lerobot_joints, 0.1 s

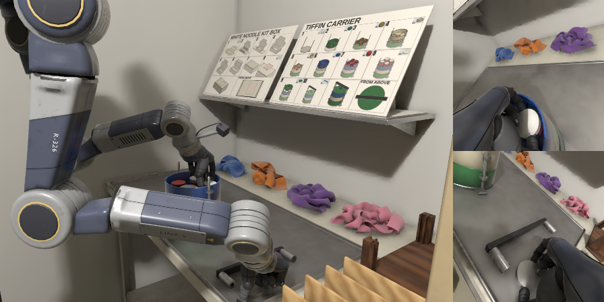R joints 23 -5 13 87 39 -72 -67, 366 -275 801, -6 13 -99, 91 42 0, 28, tips 16 17 107, 16 77 108, 6 43 74, -10 40 66, -21 39 59. L joints -50 15 6 91 -38 -95 83, 432 8 926, 8 -11 -99, -73 -68 2, 27, tips 16 -18 106, 16 -76 108, 7 -45 65, -10 -42 57, -22 -41 52. Torso joints 704. Base. Camera -9 -741 1240, 54 81 -23, 83 -55 0
{"right_j1.pos": 22.6, "right_j2.pos": -5.4, "right_j3.pos": 13.0, "right_j4.pos": 87.0, "right_j5.pos": 38.7, "right_j6.pos": -72.0, "right_j7.pos": -66.9, "right_grip.pos": 29, "right_thumb_x.pos": 16.4, "right_thumb_y.pos": 17.3, "right_thumb_z.pos": 106.8, "right_index_x.pos": 16.4, "right_index_y.pos": 76.8, "right_index_z.pos": 108.0, "right_middle_x.pos": 6.3, "right_middle_y.pos": 43.5, "right_middle_z.pos": 74.1, "right_ring_x.pos": -9.9, "right_ring_y.pos": 40.2, "right_ring_z.pos": 65.9, "right_little_x.pos": -21.4, "right_little_y.pos": 39.3, "right_little_z.pos": 59.4, "left_j1.pos": -50.5, "left_j2.pos": 15.4, "left_j3.pos": 6.1, "left_j4.pos": 90.6, "left_j5.pos": -37.5, "left_j6.pos": -94.8, "left_j7.pos": 83.1, "left_grip.pos": 28, "left_thumb_x.pos": 16.3, "left_thumb_y.pos": -18.4, "left_thumb_z.pos": 106.3, "left_index_x.pos": 16.3, "left_index_y.pos": -76.3, "left_index_z.pos": 107.7, "left_middle_x.pos": 6.6, "left_middle_y.pos": -44.6, "left_middle_z.pos": 64.7, "left_ring_x.pos": -9.9, "left_ring_y.pos": -42.4, "left_ring_z.pos": 57.1, "left_little_x.pos": -21.7, "left_little_y.pos": -41.1, "left_little_z.pos": 52.1, "t1.pos": 704.1, "forward.pos": 0.0, "left.pos": 0.0, "turn_left.pos": 0.0}

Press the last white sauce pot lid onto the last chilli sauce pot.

{"right_j1.pos": 22.6, "right_j2.pos": -5.5, "right_j3.pos": 13.0, "right_j4.pos": 86.8, "right_j5.pos": 38.9, "right_j6.pos": -71.8, "right_j7.pos": -67.1, "right_grip.pos": 24, "right_thumb_x.pos": 16.4, "right_thumb_y.pos": 20.0, "right_thumb_z.pos": 106.4, "right_index_x.pos": 16.6, "right_index_y.pos": 73.5, "right_index_z.pos": 107.5, "right_middle_x.pos": 6.3, "right_middle_y.pos": 43.5, "right_middle_z.pos": 73.8, "right_ring_x.pos": -10.0, "right_ring_y.pos": 40.4, "right_ring_z.pos": 65.7, "right_little_x.pos": -20.7, "right_little_y.pos": 39.1, "right_little_z.pos": 59.0, "left_j1.pos": -50.5, "left_j2.pos": 15.5, "left_j3.pos": 6.1, "left_j4.pos": 90.5, "left_j5.pos": -37.4, "left_j6.pos": -94.8, "left_j7.pos": 83.1, "left_grip.pos": 32, "left_thumb_x.pos": 16.0, "left_thumb_y.pos": -16.5, "left_thumb_z.pos": 106.7, "left_index_x.pos": 16.3, "left_index_y.pos": -79.3, "left_index_z.pos": 108.7, "left_middle_x.pos": 6.6, "left_middle_y.pos": -44.7, "left_middle_z.pos": 64.7, "left_ring_x.pos": -9.9, "left_ring_y.pos": -42.5, "left_ring_z.pos": 56.8, "left_little_x.pos": -21.3, "left_little_y.pos": -41.2, "left_little_z.pos": 52.1, "t1.pos": 704.0, "forward.pos": 0.0, "left.pos": 0.0, "turn_left.pos": 0.0}
